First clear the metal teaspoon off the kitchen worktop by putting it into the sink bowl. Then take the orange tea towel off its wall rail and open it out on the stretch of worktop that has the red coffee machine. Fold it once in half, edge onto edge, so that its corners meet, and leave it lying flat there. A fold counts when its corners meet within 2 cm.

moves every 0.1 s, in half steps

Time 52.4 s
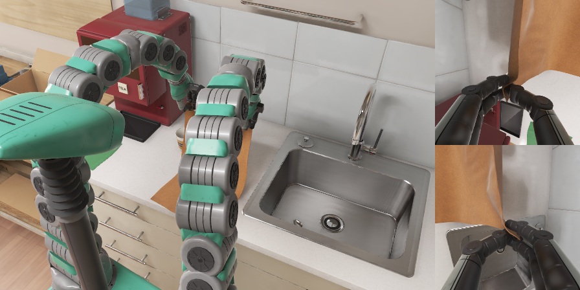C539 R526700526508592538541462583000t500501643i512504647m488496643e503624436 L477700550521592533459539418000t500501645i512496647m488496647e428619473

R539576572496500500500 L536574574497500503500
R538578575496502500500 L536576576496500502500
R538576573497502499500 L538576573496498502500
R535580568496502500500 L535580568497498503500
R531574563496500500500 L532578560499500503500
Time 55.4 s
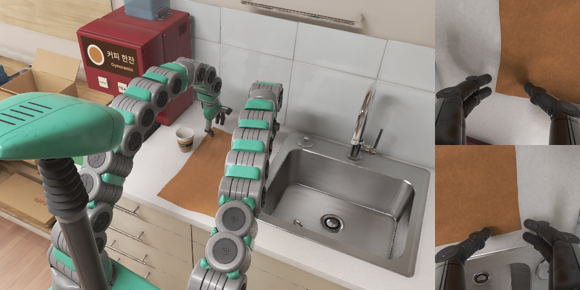C539 R546752567506597524543476587050t500466646i512533647m488532647e527674489 L497752591513597521457524413050t500534645i512467647m488467647e459661525

R501472497 L498472496
R496460486 L493458488
R483456466496500500500 L484454468496500502500
R470458445494500500500 L475460446493500505500
R460466426488500503500 L465468423490500507500
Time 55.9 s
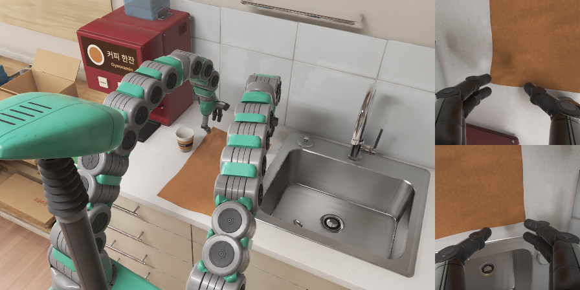C539 R542742558506597522543478587050t500466646i512533647m488533647e524664484 L493742582511598519456521413050t500534645i512467647m488467647e456654520

R451476410483500505500 L459472409486500508500
R447480405481500506500 L456482401482500510500
R447484405479500507500 L459482402482500510500
R447486405478502505500 L456486401481500512500
R449484411480502504500 L458484407483500511500
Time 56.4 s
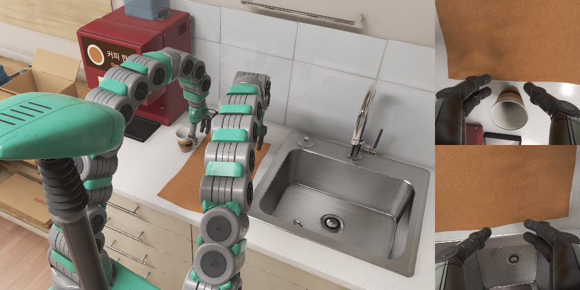C539 R530738536502600508544491589050t500466646i512533647m488533647e514650471 L483738559504600507455508411050t500534645i512467647m488467647e450642505

R461490429484500504500 L469488426486500508500
R474492454489500505500 L479494450489500505500
R488496477 L491494478
L497498493
hold
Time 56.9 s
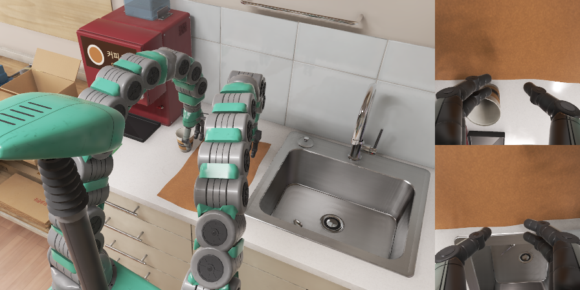C539 R524736525500600501545499589050t500466646i512533647m488533647e510645466 L478736547500600501455501411050t500534645i512467647m488467647e447638499

R500500500
R500502500 L500502500
R500512500 L503512501500498500500
R503528503500498500500 L503526501
R506548504 L504548500500498500500
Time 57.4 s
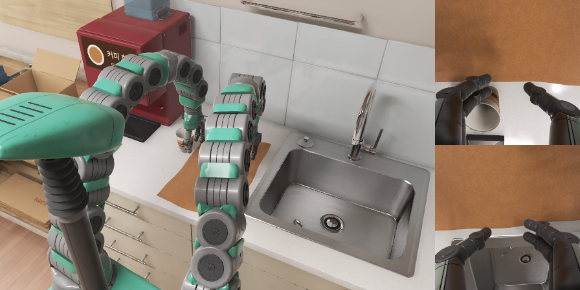C539 R525739525500600500544500590050t500466646i512533647m488533647e510646467 L478739547500600500456500410050t500534645i512467647m488467647e448639500

R507564506502496499500 L504564500502496499500
R507562506 L504564500
R504550505 L503552501
R503536501 L503534501
R502526499 L500524500
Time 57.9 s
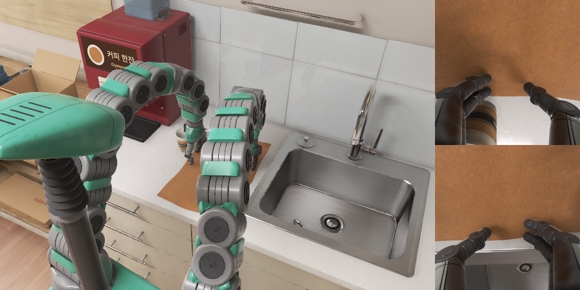C539 R526753526500600501543499590050t500466646i512533647m488533647e512653471 L479753548500600501458501409050t500534645i512467647m488467647e451646504

R500516500 L500516500
R500510500 L500512500
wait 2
Rt500503500i500497500m500497500 Lt500497500i500503500m500503500
Rt500505500i500495500m500495500 Lt500495500i500505500m500505500
hold
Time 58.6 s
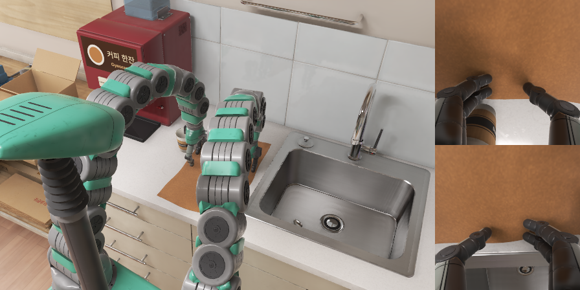C539 R526755526500600501543499590047t500468645i512531647m488531647e512654471 L479755548501600501457501410046t500532645i512469647m488469647e451647504

Rt500505500i500495500m500495500 Lt500495500i500505500m500505500
Rt500505500i500495500m500495500 Lt500495500i500505500m500505500
Rt500505500i500495500m500495500 Lt500495500i500505500m500505500
Rt500505500i500495500m500495500 Lt500495500i500505500m500505500
Rt500505500i500495500m500495500 Lt500495500i500505500m500505500
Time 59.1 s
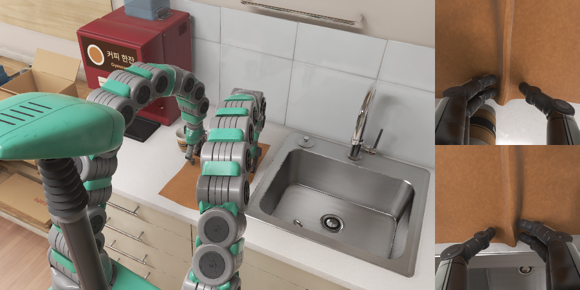C539 R526755526500600501543499590033t500474645i512524647m488524647e512654471 L479755548501600501457501410033t500525645i512476647m488476647e451647505

Rt500505500i500495500m500495500 Lt500496500i500505500m500505500
Rt500505500i500495500m500495500 Lt500496500i500505500m500505500
Rt500505500i500495500m500495500 Lt500496500i500505500m500505500
Rt500505500i500495500m500495500 Lt500496500i500505500m500505500
Rt500504500i500495500m500495500 Lt500496500i500505500m500505500
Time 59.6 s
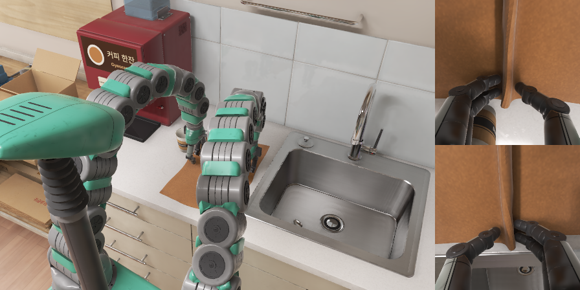C539 R526755526500600501543499590019t500482645i512517647m488517646e512654471 L479755548501600501457501410019t500519645i512483647m488483647e451647504

Rt500504500i500495500m500495500 Lt500496500i500505500m500505500
Rt500504500i500495500m500495500 Lt500496500i500505500m500505500
Rt500504500i500495500m500495500 Lt500496500i500505500m500505500
Rt500504500i500495500m500495500 Lt500496500i500505500m500505500
Rt500504500i500495500m500496500 Lt500496500i500505500m500505500
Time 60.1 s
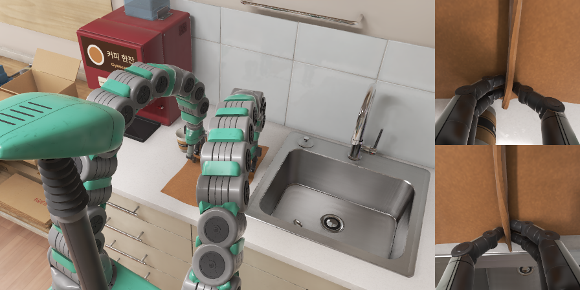C539 R526755526500600501543499590007t500487645i512511647m488511646e512654471 L479755548501600501457501410008t500514645i512489647m488489647e451647504

Rt500504500i500495500m500496500 Lt500496500i500505500m500505500
Rt500504500i500495500m500496500 Lt500496500i500505500m500505500
Rt500504500i500495500m500496500 Lt500496500i500505500m500505500
Rt500504500i500495500m500496500 Lt500496500i500505500m500505500
Rt500501500i500494500m500495500 Lt500495500i500505500m500505500
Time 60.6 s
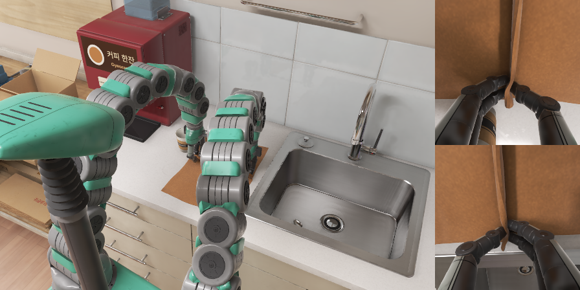C539 R526755526500600501543499590000t500491646i512505648m488506647e512654471 L479755548501600501457501410000t500510646i512495647m488495647e451647504

Rt500500499i500497499m500494499 Lt500495498i500505498m500505498
Rt500507497i500494497m500495498 Lt500485493i500512494m500512494
Rt500517492i500488493m500489494 Lt500477487i500519490m500519490
Rt500525487i500482490m500484491 Lt500475486i500520489m500519489
Rt500525486i500480489m500482490 Lm500519490
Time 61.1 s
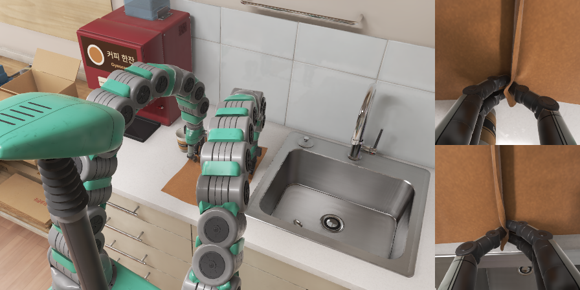C539 R526755526500600501543499590000t500491646i512503647m488504647e512654471 L479755548501600501457501409000t500509646i512497647m488498647e451647504

Ri500481490
hold
hold
hold
R504490500 L503492501
R507474501 L504476500
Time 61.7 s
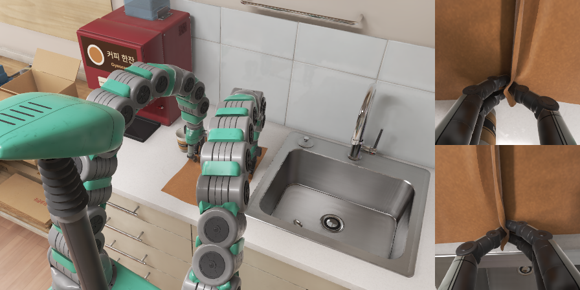C539 R526754526500600501543499590000t500492646i512503647m488504647e512654471 L480754548501600501458501409000t500509646i512497647m488498647e451647504

R512452502497500499500 L508450503498500501500
R512432503 L510430504
R514416507502500499500 L513416510504500498500
R513406514507498497500 L510410513507500497500
R511404515509500496500 L509402516509500496500
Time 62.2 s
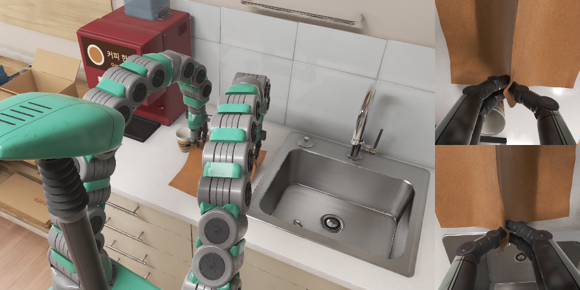C539 R529736528501600503542497591000t500492646i512503647m488504647e513646468 L482736549502600503458503409000t500508646i512497647m488498647e450639500

R510404518511500495500 L510402518511500495500
R507412512509500496500 L505414513509500496500
R505428507507500495500 L505426511507500497500
R504442505507500495500 L502440506506500498500
R502452504506500498500 L501454502506500498500
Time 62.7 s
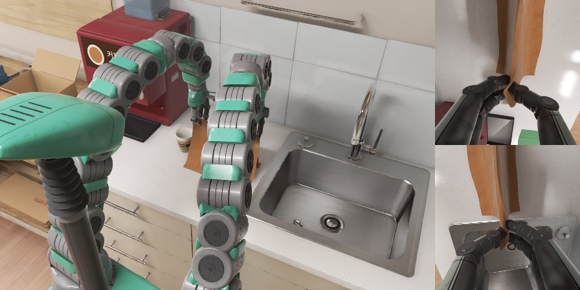C539 R531716531505599510542489590000t500492646i512503647m488504647e512638462 L484716553505599510458511410000t500508646i512497647m488498647e447630494

R500458500504500498500 L498460501506500498500
R500460500504500498500 L498458501504500498500
R500458500506500498500 L500456500504500498500
R502460499 L501460502504500498500
R500468500504500498500 L500468500504500498500
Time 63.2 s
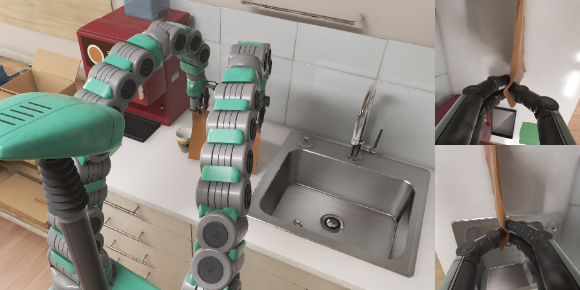C539 R531704531507599515542484589000t500492646i512503647m488504647e511634459 L484704553507599515458516411000t500508646i512496647m488498647e445626490

R500480500 L498480501
L497490499
hold
L500500500
hold
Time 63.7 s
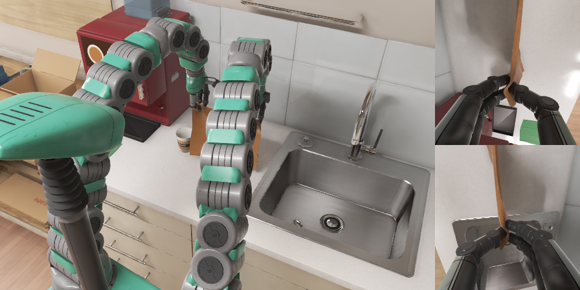C539 R531701531507598516542483589000t500492646i512503647m488504647e511633459 L484701553507599515458517411000t500508646i512496647m488498647e444625490

hold
hold
hold
hold
hold
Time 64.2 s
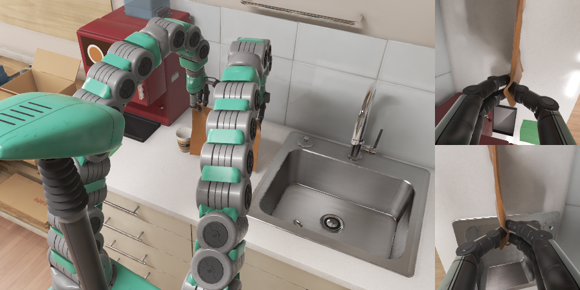C539 R531701531507598516542483589000t500492646i512503647m488504647e511633459 L484701553507599515458517411000t500508646i512497647m488498647e444625490

hold
R495504489 L493506490
R490512476498500501500 L488512477498500501500
R480522458494500502500 L478522457494500502500
R472530444493500503500 L470532445493500503500
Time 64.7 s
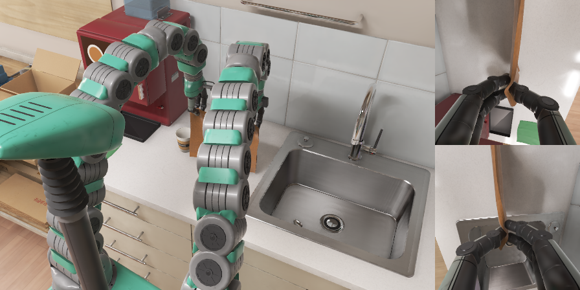C539 R528704526506599514542485589000t500492645i512503647m488504647e509631455 L482704548507599514458516410000t500508646i512496647m488498647e443624486

R468540435493500503500 L466542436493500503500
R467546433493500503500 L468546435493500503500
R466550436493500503500 L467552433493500505500
R468558435493498503500 L466558436493500505500
R469564437493500503500 L466562436493500503500
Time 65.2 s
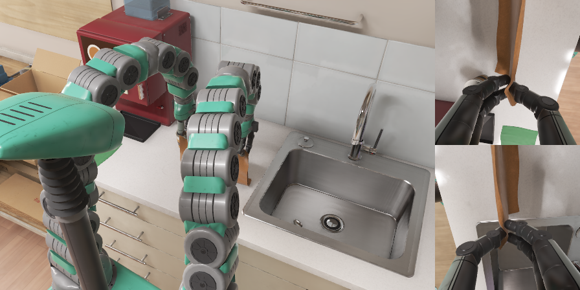C539 R520717509504600508542491590000t500492645i512503647m488504647e501629445 L473717531504600509458510410000t500508646i512496647m488498647e438624476

R469562437493500503500 L466564436493500503500
R471566441493500503500 L471566441493500503500
R471568443 L471568443493500503500
R475562452494500502500 L475562452494500502500
R481554460 L479554461
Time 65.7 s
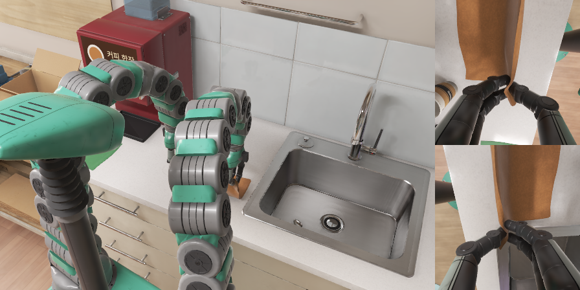C539 R512734494501600504542496590000t500492645i512503647m488504647e496632439 L466734516502600503458504409000t500508646i512496647m488498647e435628471

R483556466496500502500 L481554467496500502500
R486554471496500502500 L485554469496502502500
R488556471 L486556473496502502500
R488552477496500500500 L487552475496500502500
R491542480 L490540482
